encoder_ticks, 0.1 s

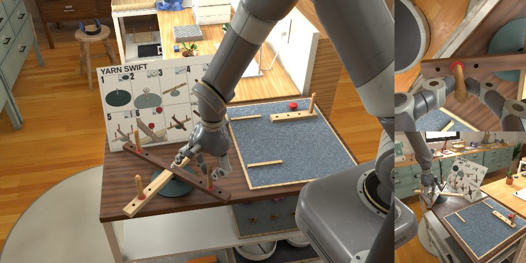R joints -41 30 -9 124 4 27 -8, 437 245 128, 5 3 -100, 90 42 6, 9, tips 0 -18 175, 30 98 175, 0 14 178, -30 98 175. Torso joints 856. Base. Camera -243 525 885, 73 -26 -64, -37 -93 -4
1583,2385,1948,3461,2091,2358,1952,9,0,-18,175,30,98,175,0,14,178,-30,98,175,856,0,0,2048

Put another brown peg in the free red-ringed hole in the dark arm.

1583,2385,1949,3462,2091,2358,1952,11,0,-20,175,30,98,175,0,15,178,-30,98,175,856,0,0,2048
